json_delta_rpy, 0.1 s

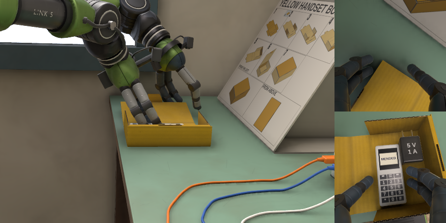R 413 56 22, 49 -11 -86, -7 -99 8, 58, tips 0 -39 145, 12 36 146, -12 37 146. L 512 215 27, 41 9 -91, 46 -88 12, 60, tips 0 39 146, 12 -38 147, -12 -38 146. Base. Camera 281 -893 293, 16 95 -25, 99 -16 4

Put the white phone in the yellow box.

{"right": {"position": {"x": 0.1, "y": 0.1, "z": 4.0}, "grip": 0.47}}
